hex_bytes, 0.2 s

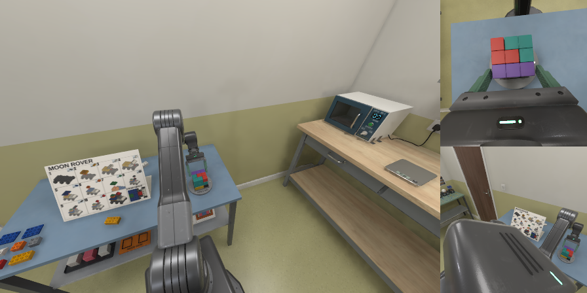R -139 692 639, 19 83 -53, -94 0 -33, 95. Base. Camera 777, 0 61 80, 100 0 0

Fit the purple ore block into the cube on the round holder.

80A8077EF80080080021D800800800
